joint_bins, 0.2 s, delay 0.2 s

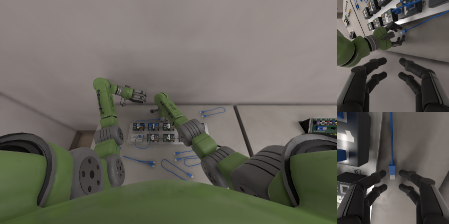R joints -29 17 39 22 28 -93 44, 518 42 21, -1 0 -100, 98 22 -1, 27, tips 19 -22 146, 18 21 146, -18 21 147, -18 -21 146. L joints 20 8 43 49 98 -132 -61, 569 176 210, 12 -74 -66, 24 66 -71, 27, tips 19 21 147, 18 -22 147, -18 -21 147, -18 22 147. Torso joints 815. Base. Head 0 60. Camera 102 2 845, 49 0 -87, 0 -100 0

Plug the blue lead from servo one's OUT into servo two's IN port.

128 129 127 127 128 128 128 55 128 128 128 128 128 128 128 128 128 128 128 128 128 129 127 127 128 128 128 54 128 128 128 128 128 128 128 128 128 128 128 128 128 128 128 128 128 128
